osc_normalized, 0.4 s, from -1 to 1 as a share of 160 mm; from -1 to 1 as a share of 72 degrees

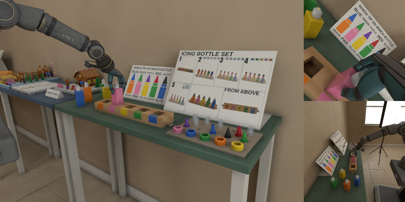R 611 16 105, 0 0 -100, 99 17 0, 34, tips 12 14 105, 18 60 105, 4 61 105. Base. Camera 101 -835 329, 62 74 -28, 76 -65 -4

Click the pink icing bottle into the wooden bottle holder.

[0.000, 0.000, -0.143, -0.008, -0.005, 0.000, 0.52, 0.000, 0.000, 0.000, 0.000, 0.000, 0.000, 0.000, 0.000, 0.000, 0.000, 0.000, 0.000]
